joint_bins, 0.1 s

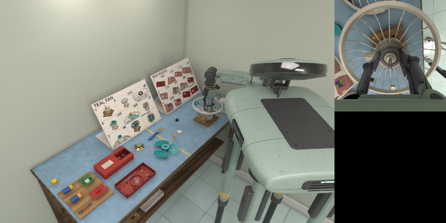R joints 37 108 -90 100 -73 87 122, 718 123 111, 0 0 -100, -87 -50 0, 52. Torso joints 618. Base. Camera -621 458 1043, 81 -4 -58, -5 -100 0

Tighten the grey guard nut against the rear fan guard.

128 127 129 128 127 129 118 95 128 128 128 128
